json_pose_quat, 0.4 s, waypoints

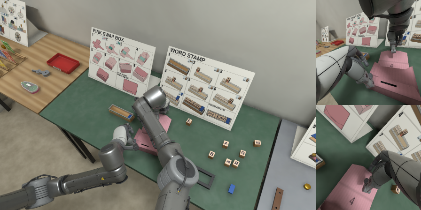R 776 -7 30, -24 -1 -97, 97 2 -24, 16, tips 16 29 123, 17 75 125, 7 47 80, -11 43 71. L 613 58 55, 40 -20 -90, -76 -62 -20, 14, tips 16 -29 122, 18 -72 123, 7 -47 80, -11 -43 71. Base. Camera 220 -265 918, 55 26 -79, 36 -93 -6
{"right": {"position": [0.776, -0.007, 0.030], "rotation": [0.083, -0.696, -0.708, 0.088], "gripper": 0.016, "thumb": [0.016, 0.029, 0.123], "index": [0.017, 0.075, 0.125], "middle": [0.007, 0.047, 0.080], "ring": [-0.011, 0.043, 0.071]}, "left": {"position": [0.613, 0.058, 0.055], "rotation": [0.002, 0.870, -0.438, 0.229], "gripper": 0.014, "thumb": [0.016, -0.029, 0.122], "index": [0.018, -0.072, 0.123], "middle": [0.007, -0.047, 0.080], "ring": [-0.011, -0.043, 0.071]}, "base": [0.000, 0.000, 0.000]}

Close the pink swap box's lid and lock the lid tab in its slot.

{"right": {"position": [0.766, -0.006, 0.050], "rotation": [0.085, -0.696, -0.708, 0.089], "gripper": 0.012, "thumb": [0.016, 0.028, 0.123], "index": [0.018, 0.067, 0.122]}, "left": {"position": [0.614, 0.058, 0.046], "rotation": [-0.004, 0.870, -0.437, 0.229], "gripper": 0.022, "thumb": [0.015, -0.022, 0.126], "index": [0.017, -0.072, 0.123], "ring": [-0.011, -0.044, 0.072]}}
